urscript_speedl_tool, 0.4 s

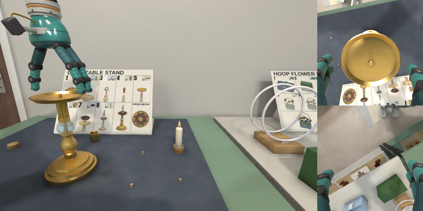R 422 -17 19, 0 100 0, -85 0 52, 126, tips 0 -75 146, 12 74 147, -12 74 147. L -242 50 362, 0 100 0, -97 0 25, 126, tips 0 75 145, 12 -74 147, -12 -74 146. Base. Camera 296, 0 26 96, 100 0 0

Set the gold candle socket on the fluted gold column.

speedl(in_tool([0.000, 0.000, 0.000, 0.00, 0.00, 0.00]), a=5) # right
rq_move(0) # right
set_thumb([0.000, 0.000, 0.000]) # right
set_index([0.000, 0.000, 0.000]) # right
set_middle([0.000, 0.000, 0.000]) # right
speedl(in_tool([-0.077, 0.022, -0.071, -0.01, 0.00, -0.71]), a=5) # left
rq_move(13) # left
set_thumb([0.000, -0.015, 0.001]) # left
set_index([0.000, 0.016, 0.001]) # left
set_middle([0.000, 0.017, -0.001]) # left
set_base([0.000, 0.000, 0.000])
